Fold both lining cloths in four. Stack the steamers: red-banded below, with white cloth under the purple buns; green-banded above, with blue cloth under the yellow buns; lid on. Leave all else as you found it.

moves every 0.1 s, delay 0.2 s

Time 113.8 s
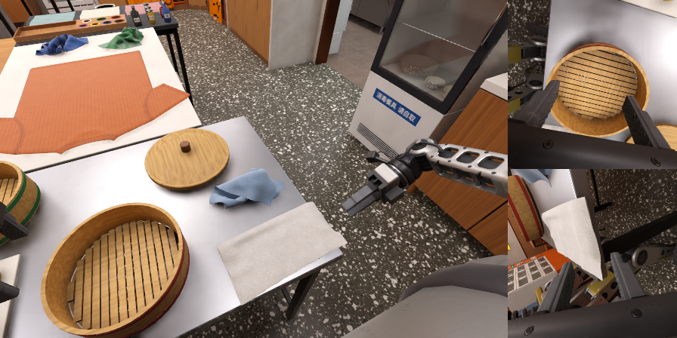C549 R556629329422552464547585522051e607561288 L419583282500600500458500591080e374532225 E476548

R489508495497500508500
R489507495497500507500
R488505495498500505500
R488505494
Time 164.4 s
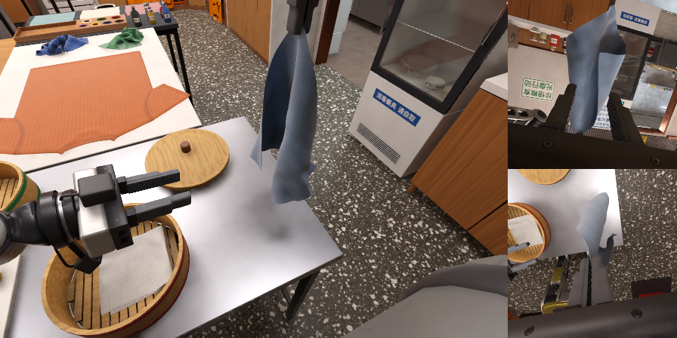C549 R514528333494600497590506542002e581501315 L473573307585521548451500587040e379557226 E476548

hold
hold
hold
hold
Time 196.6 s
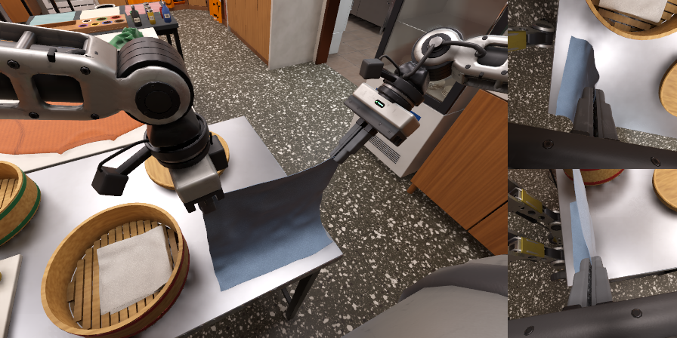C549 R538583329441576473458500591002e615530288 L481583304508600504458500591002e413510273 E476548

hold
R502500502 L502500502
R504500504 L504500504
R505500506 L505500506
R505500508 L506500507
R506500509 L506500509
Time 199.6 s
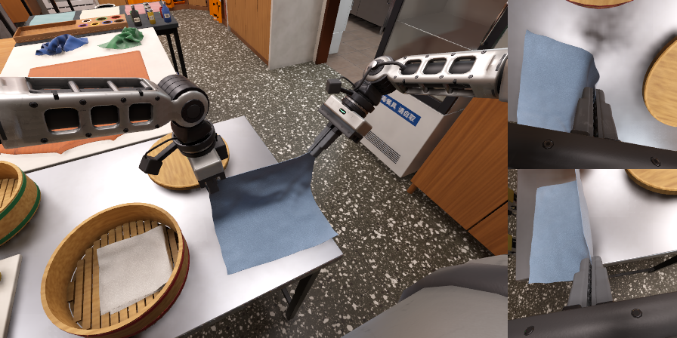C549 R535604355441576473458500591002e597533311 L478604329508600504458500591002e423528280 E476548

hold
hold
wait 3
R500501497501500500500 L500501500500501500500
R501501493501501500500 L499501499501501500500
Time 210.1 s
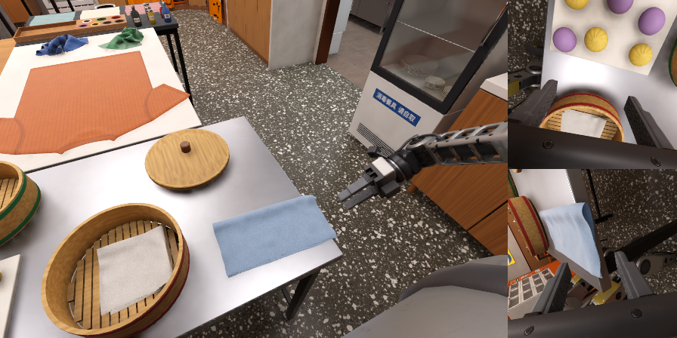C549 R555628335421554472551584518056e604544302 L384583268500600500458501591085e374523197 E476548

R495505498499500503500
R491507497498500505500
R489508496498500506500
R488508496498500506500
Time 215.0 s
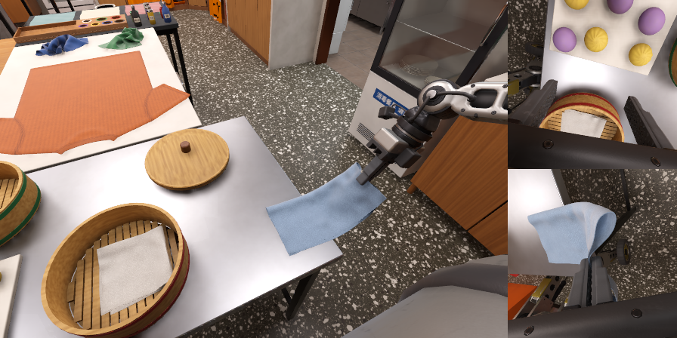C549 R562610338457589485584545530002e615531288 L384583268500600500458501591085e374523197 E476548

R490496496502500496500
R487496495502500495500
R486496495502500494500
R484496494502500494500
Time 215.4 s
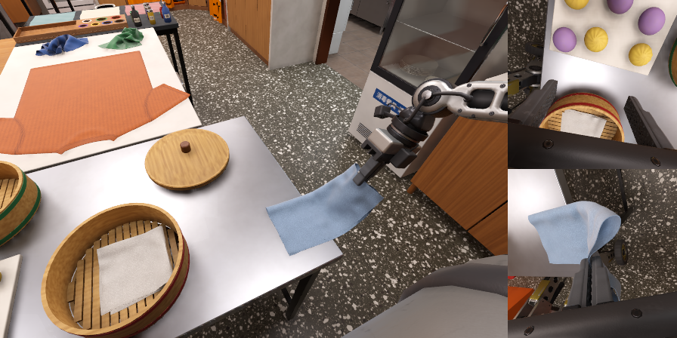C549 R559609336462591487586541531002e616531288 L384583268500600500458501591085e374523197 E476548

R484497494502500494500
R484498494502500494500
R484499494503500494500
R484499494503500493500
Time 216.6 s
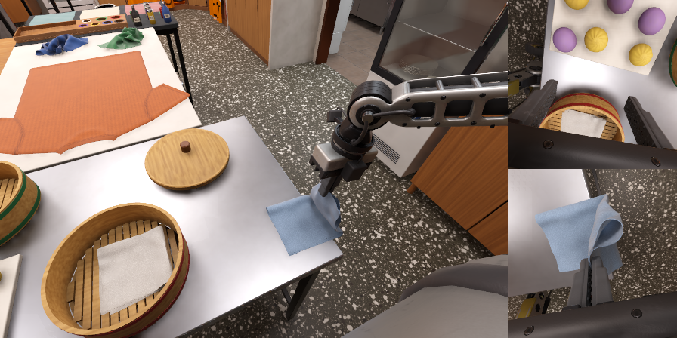C549 R538609329490599497594511534002e607532301 L384583268500600500458501591085e374523197 E476548

R485508494502500494500
R486509494502500494500
R487511495502500494500
R487512495502500494500
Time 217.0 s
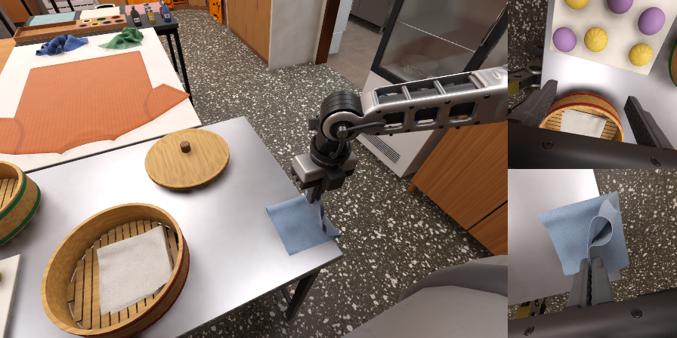C549 R531612326499600500594501534002e599533309 L384583268500600500458501591085e374523197 E476548

R487512496502500494500
R488512496502500494500
R489514496502500494500
R490515496503500495500
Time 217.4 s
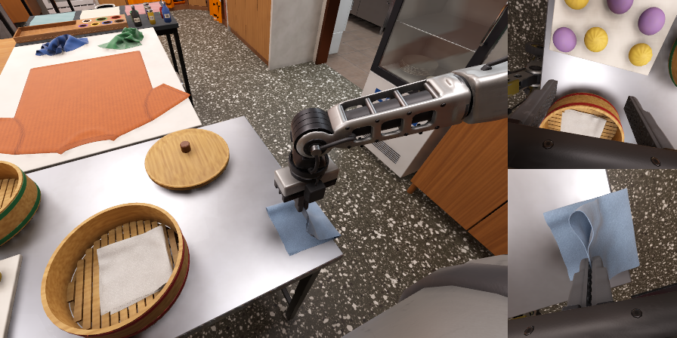C549 R526617325508600503594492534002e590536316 L384583268500600500458501591085e374523197 E476548

R491515497503500495500
R491515496502500495500
R492514497502500495500
R494513497501500495500
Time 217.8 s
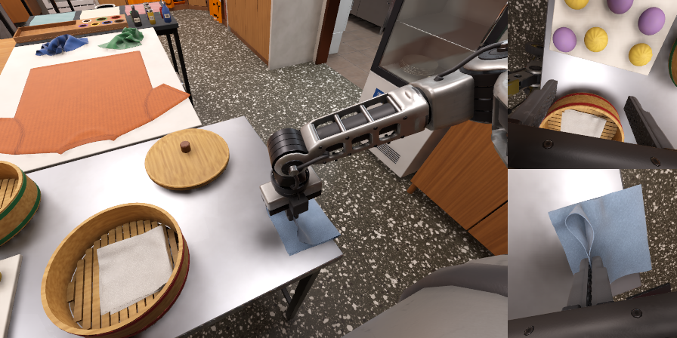C549 R521624323516598506593483533002e580540321 L384583268500600500458501591085e374523197 E476548

R496511499501500497500
R497509499501500498500
hold
hold
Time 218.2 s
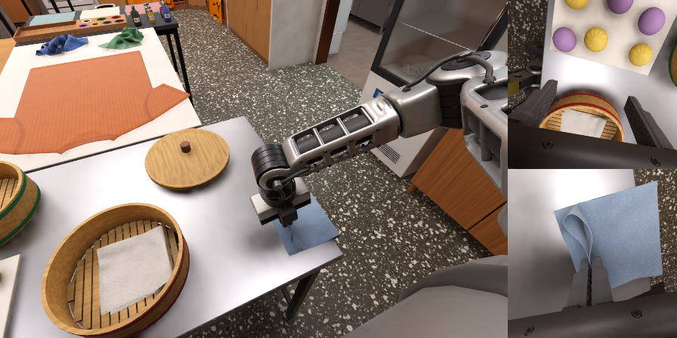C549 R519629322522597508592477533002e572544324 L384583268500600500458501591085e374523197 E476548

hold
hold
R500502500500500499500
R500504500500500498500
R500505500501500498500
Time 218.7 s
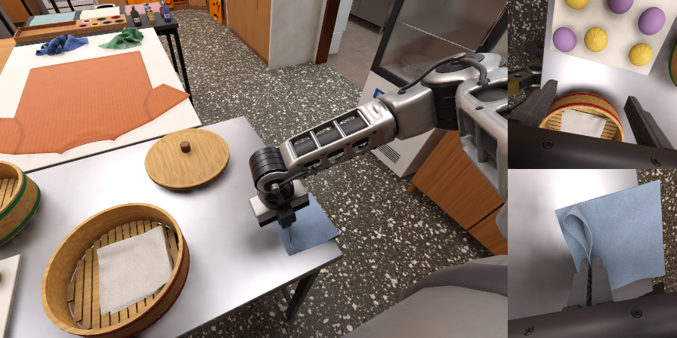C549 R519630322523597508591476533002e571545324 L384583268500600500458501591085e374523197 E476548

R499505500
R499505500501499499500e493499502
R500504500500500498500e493499502
R500502500500500499500
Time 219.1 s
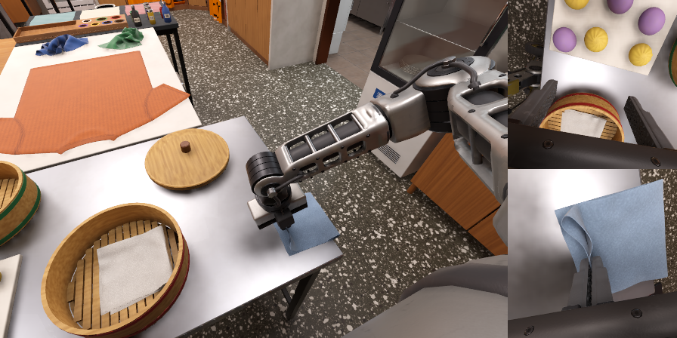C549 R518632322525596509591473532002e569546324 L384583268500600500458501591085e374523197 E476548

hold
hold
hold
hold
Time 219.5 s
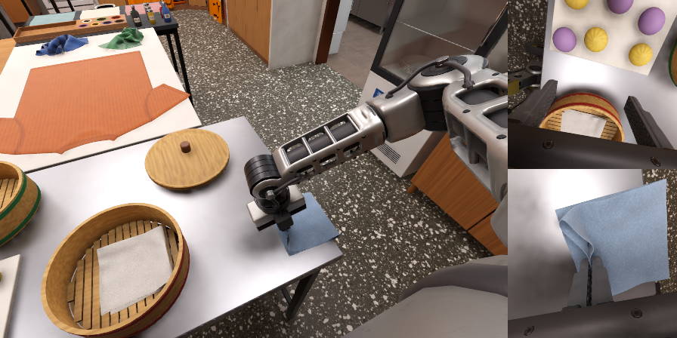C549 R518633322526596509590472533002e567546325 L384583268500600500458501591085e374523197 E476548

R500500500500500500520
hold
hold
hold
hold
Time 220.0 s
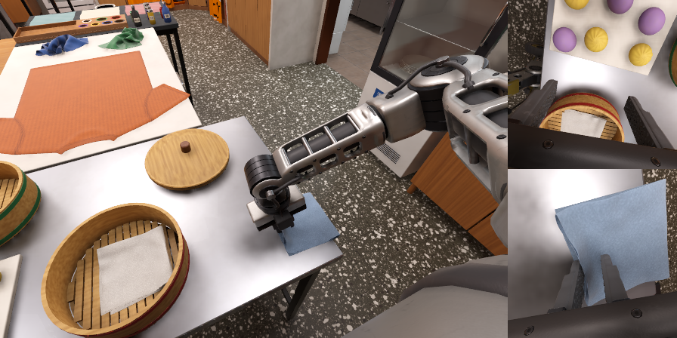C549 R518633322526596509590472533022e567546325 L384583268500600500458501591085e374523197 E476548

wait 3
R498497499
R496494498
R494491498
R494489498
R496487498500500501500
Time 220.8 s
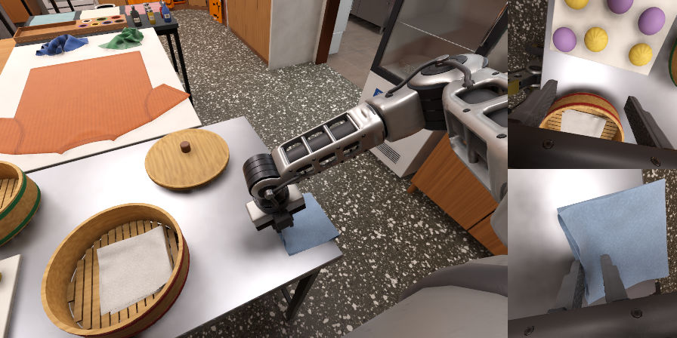C549 R518631321526596509590472533022e567545325 L384583268500600500458501591085e374523197 E476548

R497487499499500501505
R498488500498500503500
R499488500498500506500
R501489500497500509500
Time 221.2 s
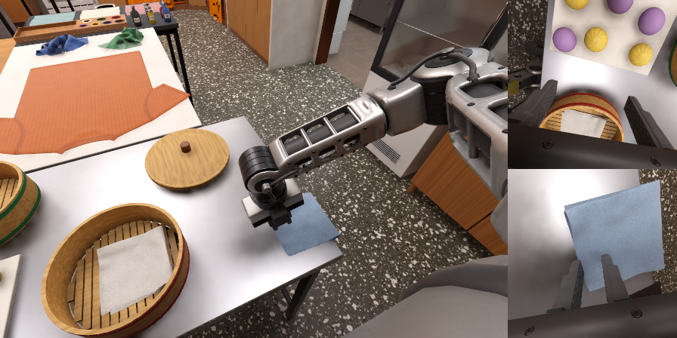C549 R516626321525596509591473533028e567543325 L384583268500600500458501591085e374523197 E476548

R504490501496500510504
R507490503496500511500
R509490504496500511504
R512491505496500511500
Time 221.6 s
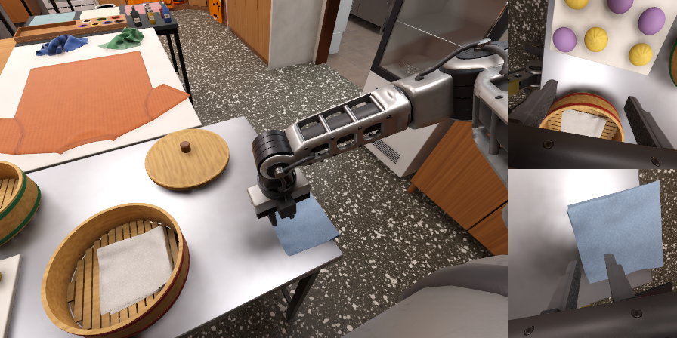C549 R516621321513599505593486534031e576540323 L384583268500600500458501591085e374523197 E476548

R515491505496500511503
R517492506496500511500
R517493506496500510500
R515495505497500507500
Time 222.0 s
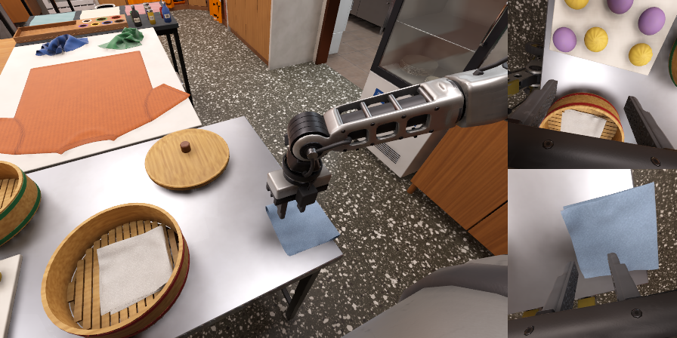C549 R521617323497600499594504534038e590537316 L384583268501600500458501591085e374523197 E476548

R511496504498500505500
R506498503
R502500501500500501505
hold
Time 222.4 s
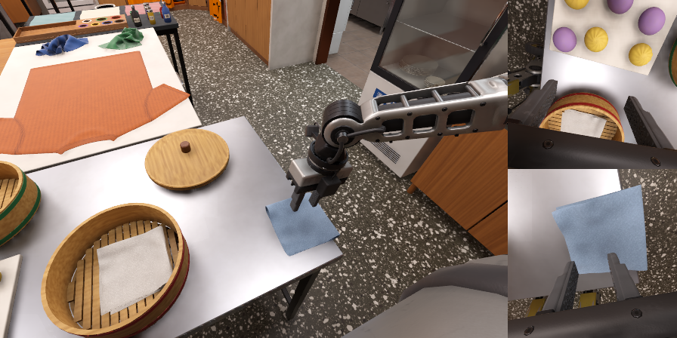C549 R528615325485599495593516534038e601535308 L384583268500600500458501591085e374523197 E476548

R500500500
R500500500500500500497
hold
hold
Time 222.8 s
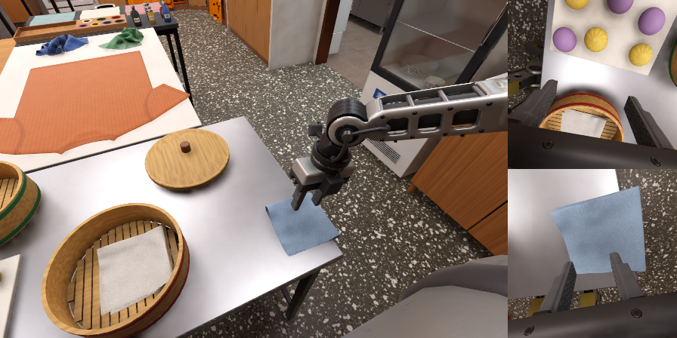C549 R528615325484599495593517534043e601535307 L384583268500600500458501591085e374523197 E476548

hold
E508500
E529500
E562500
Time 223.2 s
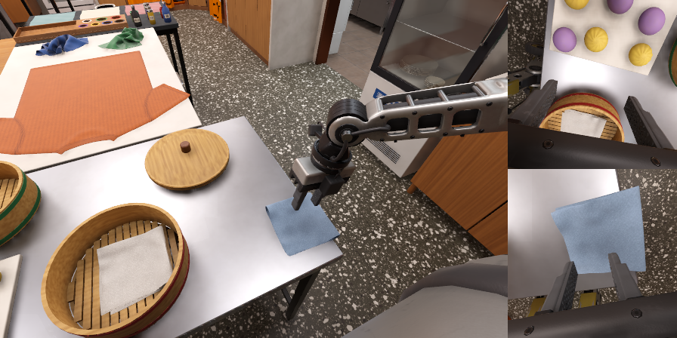C549 R528615325484599495593517534040e601535307 L384583268500600500458501591085e374523197 E476548

E595500
E622500
E635500
E635500
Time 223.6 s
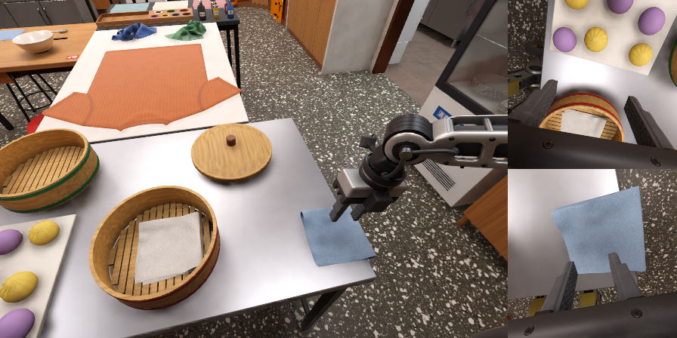C549 R553615314483599499598517507040e618535276 L399583298500600499484501599085e370523232 E492548

E620499
E592499
E555500
hold
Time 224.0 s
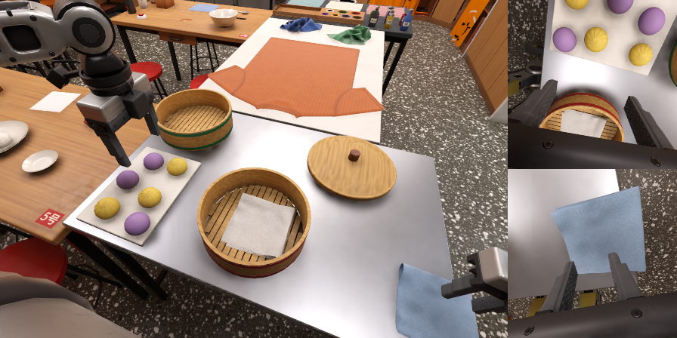C549 R589615272485599509587517454040e625535205 L450583341500600499539501592085e391523301 E524548

hold
hold
hold
hold
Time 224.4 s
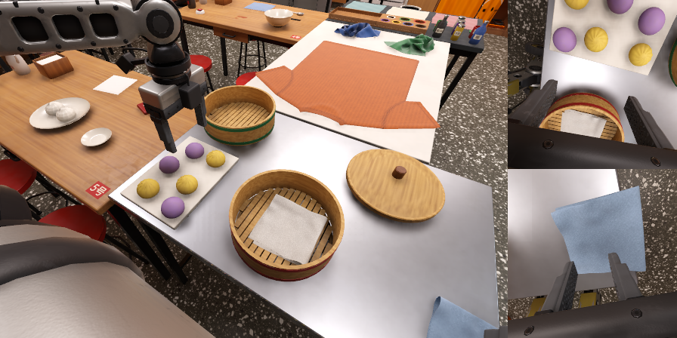C549 R594615259486599511580517442040e620535188 L466583347500600499551501586085e401523315 E532548

hold
L493505506500501500500
L486510513500502500503
L478515519500503500500
L474519523501504500494
L472522525501504500500
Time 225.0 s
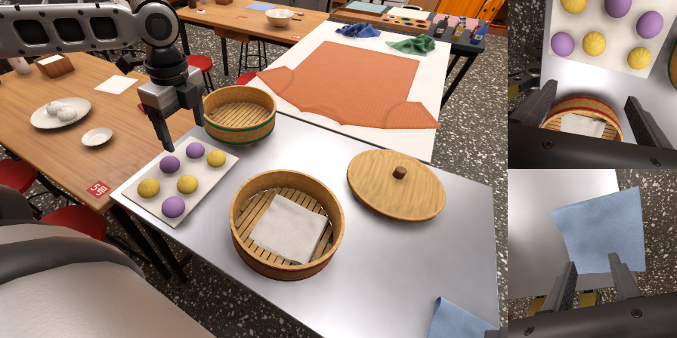C549 R594615259486599511580517442040e620535188 L463585349500600499553501585087e401524314 E532548

L472524525500504500495
L475525523500504500500
L478525520500505500500
L481525517501505500500
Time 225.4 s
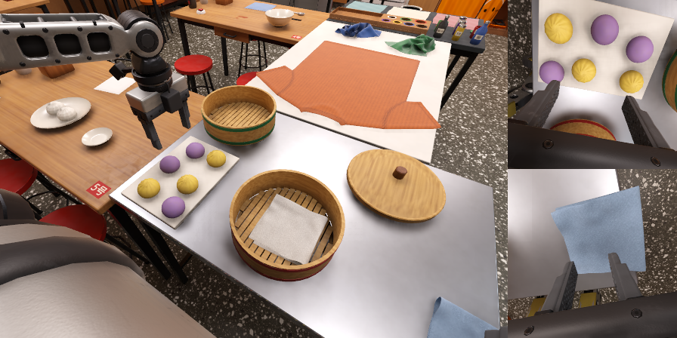C549 R594615259486599511580517442040e620535188 L452594360500600499558500582079e399527312 E532548

L483525514501504500497
L486525510501504500500
L490525507500503500500
L492526505500502500500
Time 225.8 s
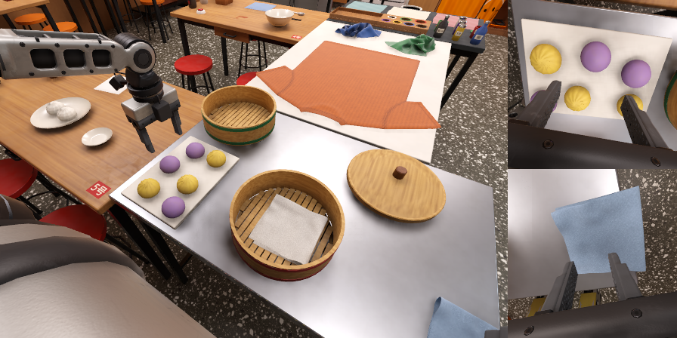C549 R594615259487599511580517442040e620535188 L443605368500600500563500577076e400528314 E532548

L494526504
L497525502
L499523501
L500521500
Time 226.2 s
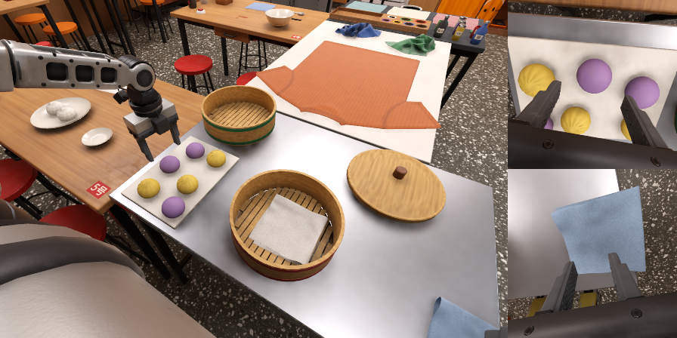C549 R594615259487599511580517442040e620535188 L439617370500600499566500575076e403530317 E532548

L500519500
L500517500
L500515500e504507502
L500511500e502507501
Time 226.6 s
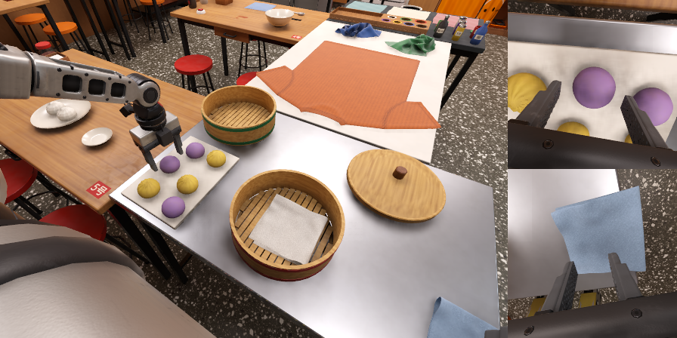C549 R594615259487599511580517442040e620535188 L439626370500600500566500575076e406532319 E532548

R500500500 L500507500
L500503500
hold
hold
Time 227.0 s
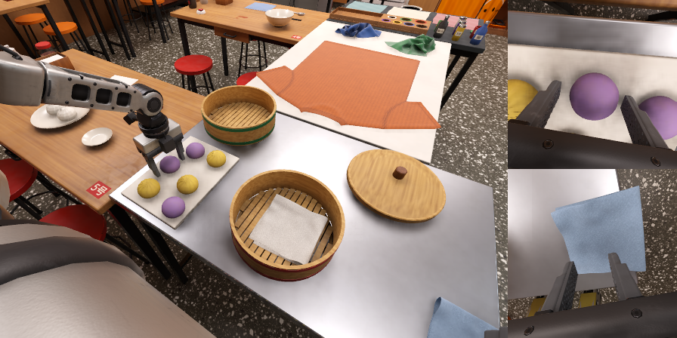C549 R594615259486599510580517442040e620535188 L439631370500600500566500575076e408535320 E532548

L500500500500500500497
hold
L500500500500500500497
hold
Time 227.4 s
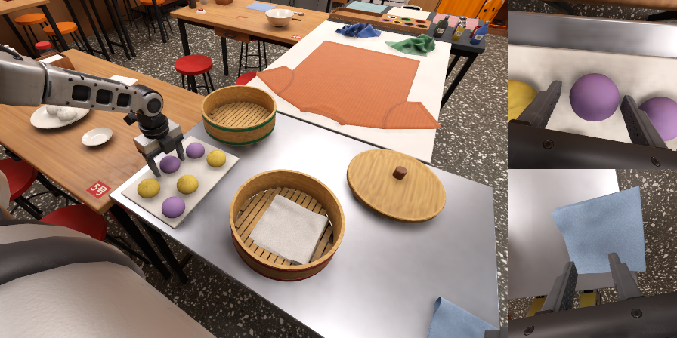C549 R594614259486599511580517442040e620535188 L439632370500600500566500575073e408535320 E532548

L500500500500500500497
hold
L500500500500500500497
hold
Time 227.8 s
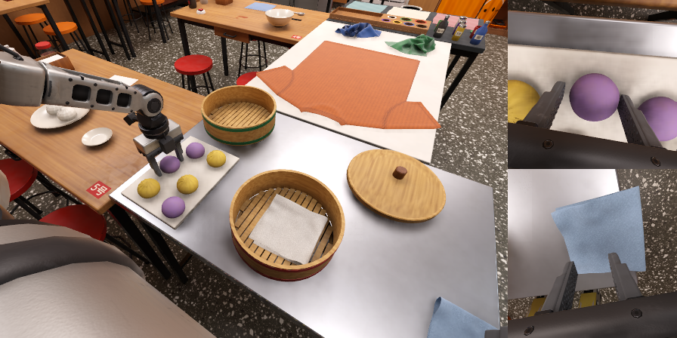C549 R594614259487599511580517442040e620535188 L439632370500600500566500575067e408535320 E532548

L500500500500500500497
hold
L500500500500500500497
hold
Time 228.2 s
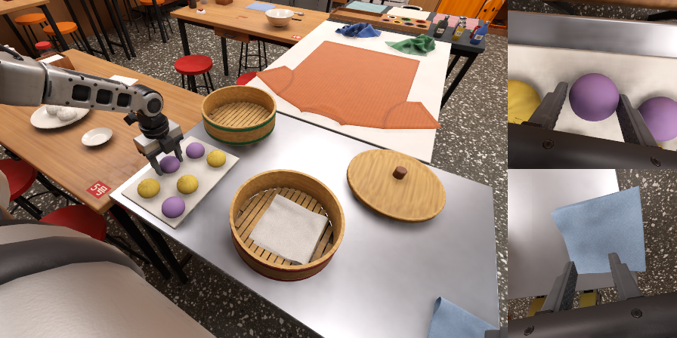C549 R594615259486599511580517442040e620535188 L439632370500600500566500575061e408535320 E532548

L500500500500500500497
hold
hold
L500500500500500500497
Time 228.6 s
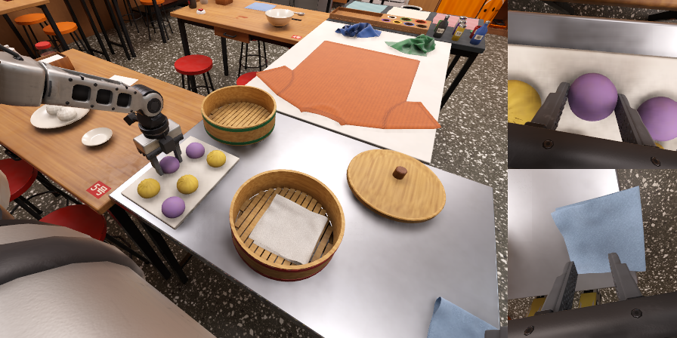C549 R594615259486599511580517442040e620535188 L439632370500600500566500575056e408535320 E532548

hold
hold
L500500500500500500497
hold
hold
L500500500500500500497
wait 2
L500495500
L500490500500500500497
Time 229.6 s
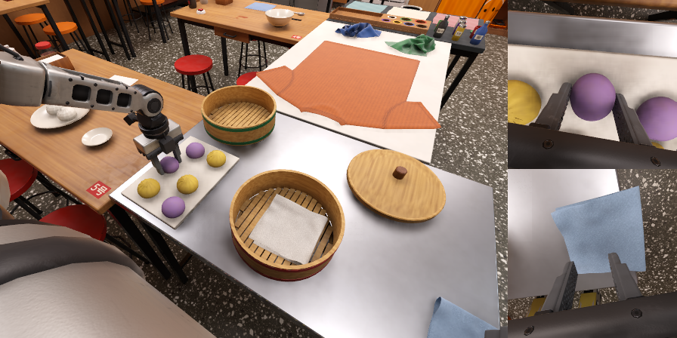C549 R594615259486599511580517442040e620535188 L439632370500600500566500575051e408535320 E532548

L500484500
L501481500
L502478500
L503477498
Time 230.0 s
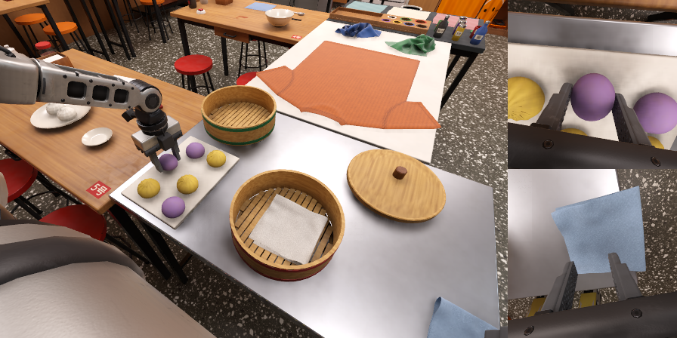C549 R594615259486599511580517442040e620535188 L439628370500600500566500575050e406534319 E532548

L508476496500501500497
L515476493500502500500
L524477488500502500500
L532477485500502500500
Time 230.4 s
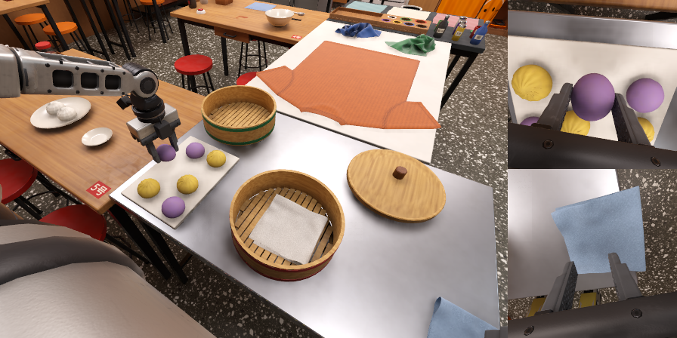C549 R594614259487599511580517442040e620535188 L441618369500600500566500575049e403531316 E532548

L536481483500503501500
L537486482500503500500
Re500500501 L537491482499503500500e513494511
L538493482499504500500
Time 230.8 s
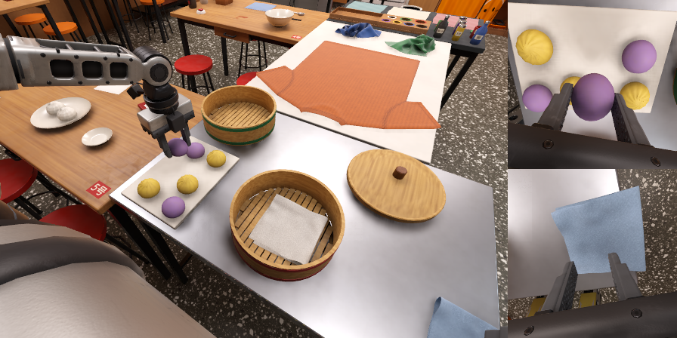C549 R594614259487599511580517442040e620535188 L453608363500600501569500572048e403530317 E532548

L539494481500504500500
L539495480500504500500
L540496480500504500500
L541497480499504500500
